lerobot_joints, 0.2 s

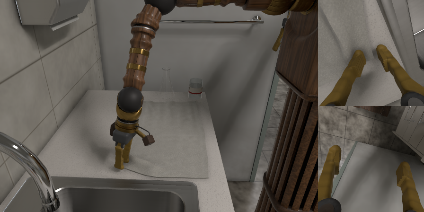R joints 117 2 58 107 110 55 -89, 363 27 257, -1 0 -100, 0 100 0, 100. L joints 139 88 -78 82 -87 24 77, -132 675 28, -11 17 -98, -96 24 14, 22. Torso joints 643. Camera -712 521 538, 88 6 -47, 6 -100 -1
{"right_j1.pos": 116.8, "right_j2.pos": 2.0, "right_j3.pos": 58.3, "right_j4.pos": 106.9, "right_j5.pos": 110.4, "right_j6.pos": 55.5, "right_j7.pos": -89.0, "right_grip.pos": 100, "left_j1.pos": 139.0, "left_j2.pos": 88.2, "left_j3.pos": -78.4, "left_j4.pos": 82.4, "left_j5.pos": -86.7, "left_j6.pos": 23.8, "left_j7.pos": 77.0, "left_grip.pos": 22, "t1.pos": 642.8}

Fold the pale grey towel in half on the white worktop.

{"right_j1.pos": 116.8, "right_j2.pos": 2.0, "right_j3.pos": 58.3, "right_j4.pos": 106.9, "right_j5.pos": 110.4, "right_j6.pos": 55.5, "right_j7.pos": -89.0, "right_grip.pos": 100, "left_j1.pos": 137.4, "left_j2.pos": 88.5, "left_j3.pos": -79.7, "left_j4.pos": 81.4, "left_j5.pos": -87.8, "left_j6.pos": 26.6, "left_j7.pos": 78.7, "left_grip.pos": 22, "t1.pos": 642.8}
